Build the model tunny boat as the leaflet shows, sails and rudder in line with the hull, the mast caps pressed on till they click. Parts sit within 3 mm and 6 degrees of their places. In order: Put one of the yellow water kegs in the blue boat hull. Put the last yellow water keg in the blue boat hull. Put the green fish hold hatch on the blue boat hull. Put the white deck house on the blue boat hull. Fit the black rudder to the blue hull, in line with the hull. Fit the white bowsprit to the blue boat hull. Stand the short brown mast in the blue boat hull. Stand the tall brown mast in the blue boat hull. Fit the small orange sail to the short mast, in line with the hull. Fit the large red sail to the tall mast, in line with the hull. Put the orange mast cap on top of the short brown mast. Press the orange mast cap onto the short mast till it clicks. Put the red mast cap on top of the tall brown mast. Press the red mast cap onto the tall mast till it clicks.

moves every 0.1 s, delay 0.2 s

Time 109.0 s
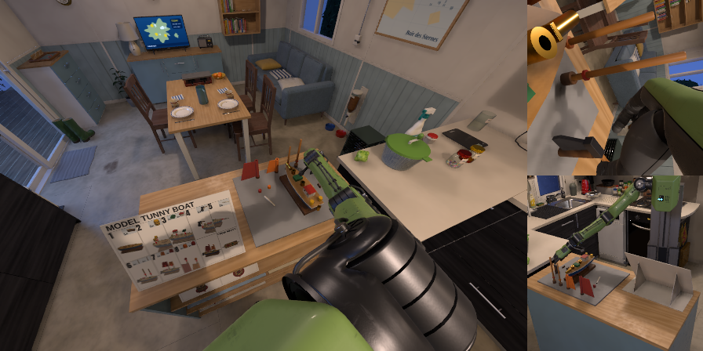C549 R569666418556579525465496594026t515519624i516575626m506543574r490540566e561608315 E463549

R501503502500500500500
R502507504500499500500
R503510505
R504510504500498500500
R504510503
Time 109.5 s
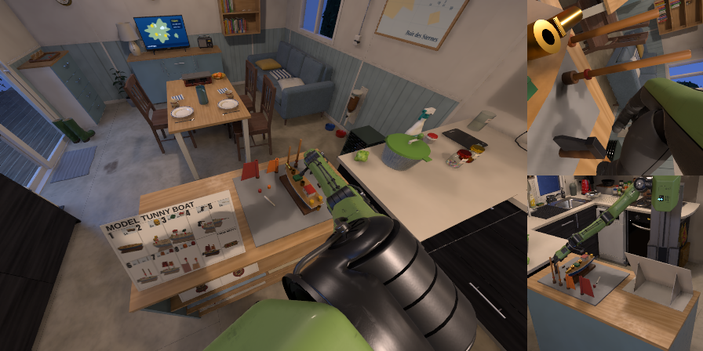C549 R570668419556579525464496593026t515519624i516575626m506543574r490540566e560608316 E463549

R505510503
R504508503500499500500
R504506502
R503505501
R503503501
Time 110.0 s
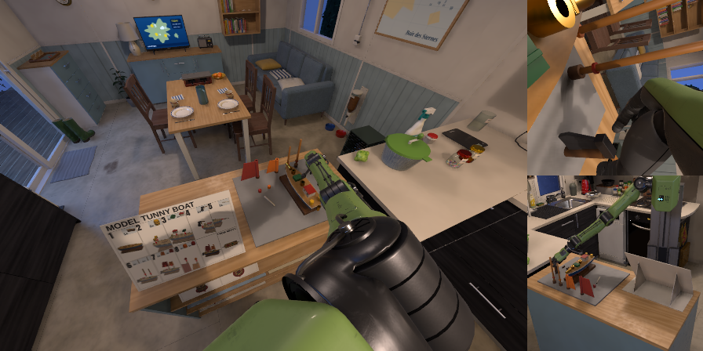C549 R572673420555579526462496592026t515519624i516575626m506543574r490540566e555606320 E463549

R502502500
hold
hold
Rt500505500i500495499
Ri500494499
Rt500505500
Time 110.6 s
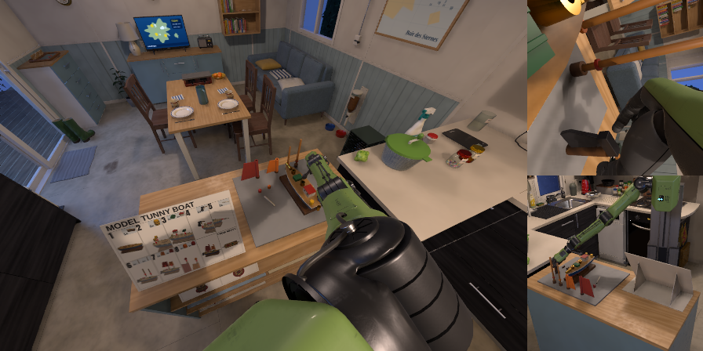C549 R573674421555579527462496592026t515519624i516574626m506543574r490540566e553604322 E463549

Rt500504500i500496500
Rt500503500
Rt499503500i499497500
Rt499504500i499497500
Rt500504500i500496500
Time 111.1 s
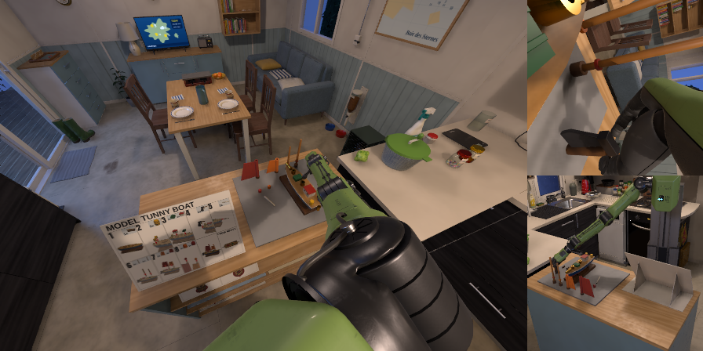C549 R573674421555579527462496592015t515526624i516568625m506543574r490540566e553604322 E463549

Rt500504500i500496500
Rt500504500i500496500
Rt500504500i500496500
Rt500504500i500496500
Rt500504500i500496500
